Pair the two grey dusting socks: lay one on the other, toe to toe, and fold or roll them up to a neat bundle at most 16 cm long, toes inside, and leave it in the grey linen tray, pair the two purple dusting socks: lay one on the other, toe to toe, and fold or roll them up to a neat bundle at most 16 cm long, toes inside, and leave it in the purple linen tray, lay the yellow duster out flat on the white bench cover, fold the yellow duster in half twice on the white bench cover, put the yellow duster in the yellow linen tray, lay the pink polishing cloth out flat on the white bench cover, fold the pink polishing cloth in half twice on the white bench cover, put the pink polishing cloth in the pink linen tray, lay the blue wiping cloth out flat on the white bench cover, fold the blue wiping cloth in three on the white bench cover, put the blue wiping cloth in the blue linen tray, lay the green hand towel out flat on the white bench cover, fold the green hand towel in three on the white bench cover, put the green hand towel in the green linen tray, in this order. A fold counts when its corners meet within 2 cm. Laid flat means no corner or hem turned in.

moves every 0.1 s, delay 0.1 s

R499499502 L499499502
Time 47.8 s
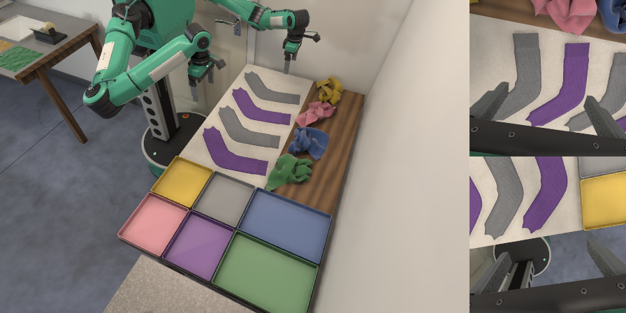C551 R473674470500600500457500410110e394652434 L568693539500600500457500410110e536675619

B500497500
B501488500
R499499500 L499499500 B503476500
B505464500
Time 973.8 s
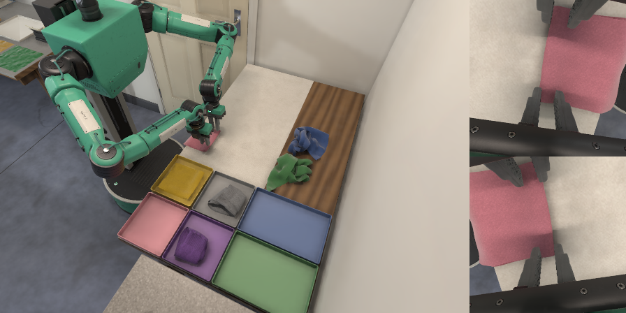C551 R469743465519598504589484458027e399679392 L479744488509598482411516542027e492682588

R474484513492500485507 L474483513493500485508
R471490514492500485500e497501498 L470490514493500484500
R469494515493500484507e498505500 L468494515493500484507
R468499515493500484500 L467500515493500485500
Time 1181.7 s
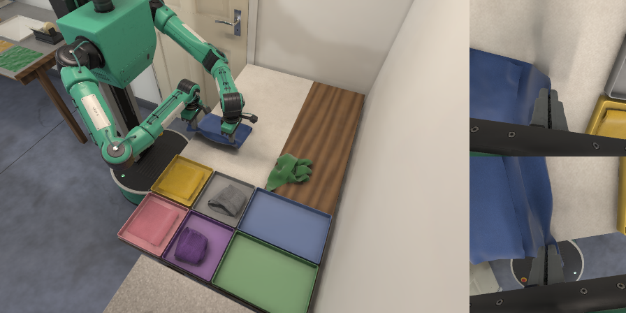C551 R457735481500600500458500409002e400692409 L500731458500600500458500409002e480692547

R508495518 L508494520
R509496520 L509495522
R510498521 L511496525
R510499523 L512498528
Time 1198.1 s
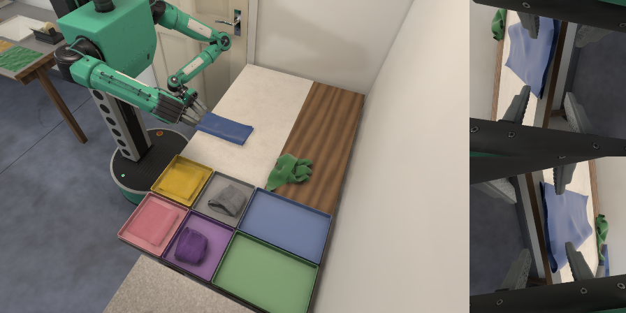C551 R456756507587545478541411481050e439678450 L464755526572544447459589519050e483711624

R514500493499500497500e488510481 L515500494
R513498493e487506479 L513498493
R508493495e489503482 L508492495
R501489498e493501486 L502488497
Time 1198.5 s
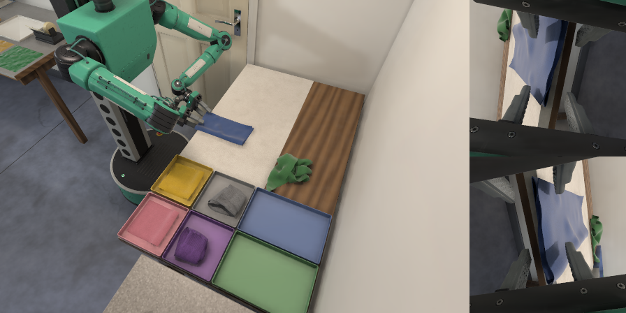C551 R462756504589540477537409482050e435683443 L470756524574540446463591517050e484709623

R498486500e495499489 L499486500
R499485501e495499490 L499486500
R499486501e494500491 L499486500
R498488501e494502492 L499488500
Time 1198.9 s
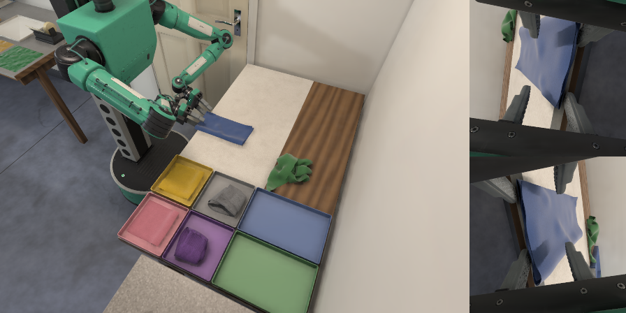C551 R463751504589540477537409483050e432683438 L471751523574540446463591517050e486707623

Re496501495 L499492500
R499497500
hold
hold
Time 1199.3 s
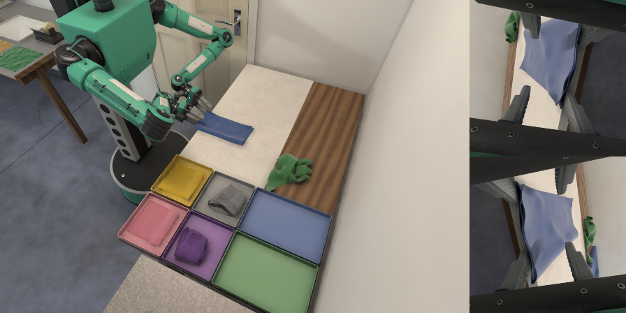C551 R463748504589540477537409482050e430684436 L471748523574540446463591517050e486706624

L499499500
hold
R499501500500500500489 L499500500500500500489
R498503501e495508497 L498503500
R497505501500500500486e492513495 L497505501500500500478
R496505500e491513494 L496505501
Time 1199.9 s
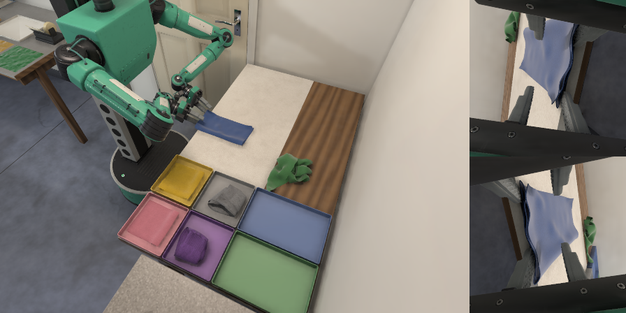C551 R463749504589540477537409483039e430685436 L471749523574540446463591517039e486706624

R497504500500499499490e492512495 L496505501500500500490
R497505501e492512495 L497505501
R497505501500500500492e491512496 L497505501500500500492
R496504501e491511496 L497504501
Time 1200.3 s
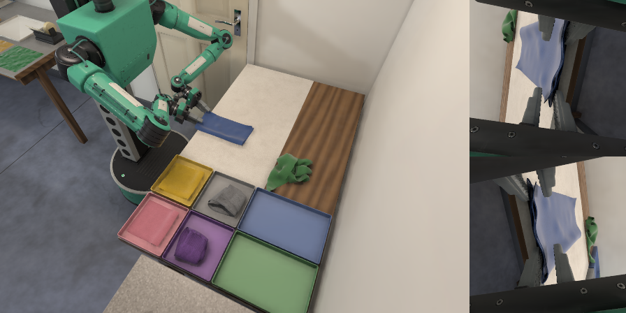C551 R462752505589540478537409483010e425692433 L470751524574540446463591517010e485708624

R497503501500500500497e491511496 L497504501500500500497
R498503501e491511496 L498503501
Re493508497 L498501501500500500504
R498500500
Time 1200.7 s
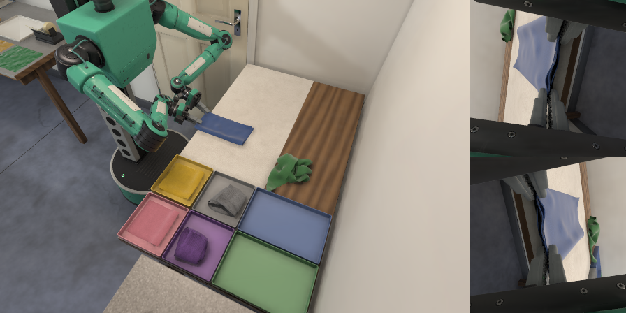C551 R461753505589540478537409483005e422697432 L469753524574540446463591517004e484709624

hold
L499499500500500499497
R499500500500500500495
hold
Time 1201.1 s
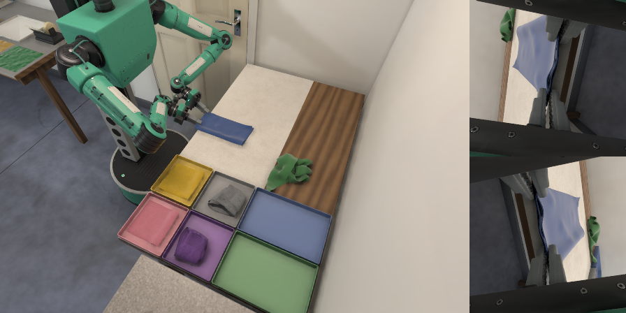C551 R461753505589540478537409483005e422697432 L469753524574540446464591517003e484709624

hold
R499500500
hold
hold
R500493499501500502500e494501493 L500493499501500502500
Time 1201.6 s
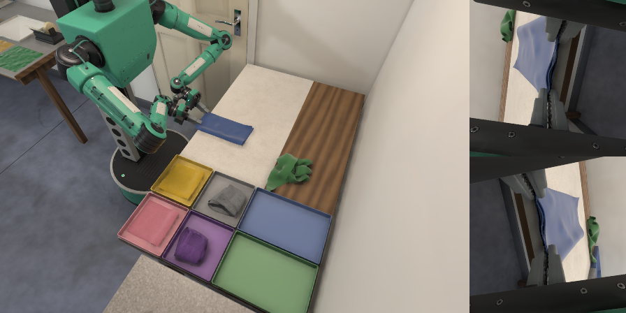C551 R461753505589540478537409483003e422697432 L469753524574540446464592517003e484709624

R501486498502500503500e489502487 L501487499502500503500
R502481498502500504500e491497486 L503481499502500504500
R503479499502500504500e497489490 L504479498502500505500
R505476498503500505500e500482490 L505476497502500505500
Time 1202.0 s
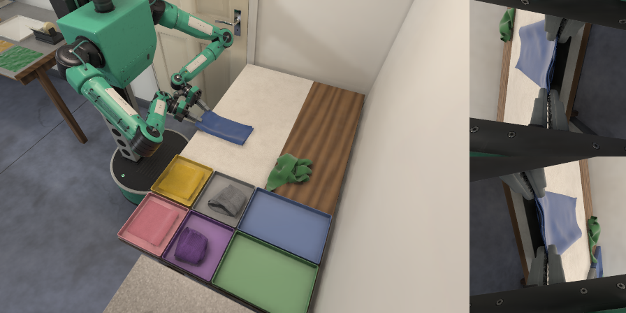C551 R462747504586545479542411481003e419695427 L470746523571546447458589520003e487704624

R507474496503500506500 L506475496503500505500
R509472495503500506500 L508473495503500506500
R511471494503500506500 L511470494503500506500
R513470494503500506500 L513469493503500507500
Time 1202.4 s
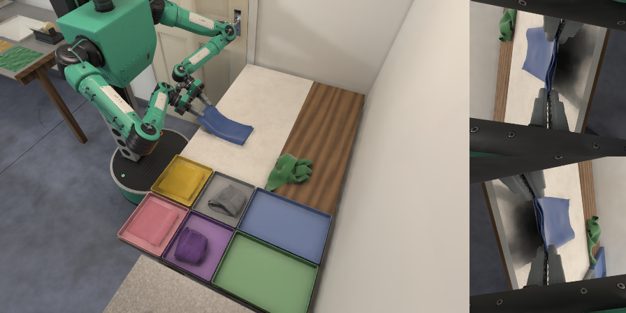C551 R466736502582554481549416477003e419687422 L474736522567554449451584523003e491697624

R515469494503500507500e501472488 L515468492503500507500e514471497
R517469493503500507500e500470488 L517467492503500507500
R519467490503500507500e498470487 L518465492503500507500
R519467489504500506500e495472487 L519466491503500506500
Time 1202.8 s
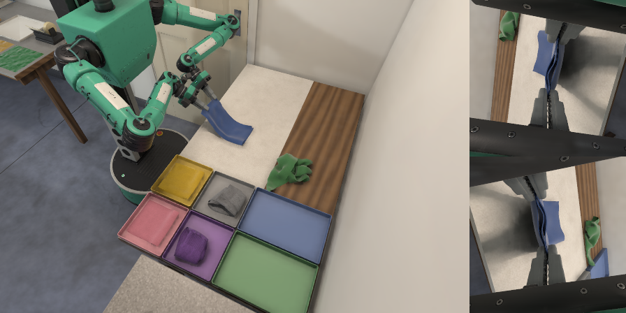C551 R472724500577562483557422474003e419678419 L480724519562561451444578527003e495688623

R519466490504500506500 L521467491503500506500
R521465489503500506500 L523465489503500506500
R523465489503500506500 L524464489503500506500
R524465489502500504500 L524464488502500504500
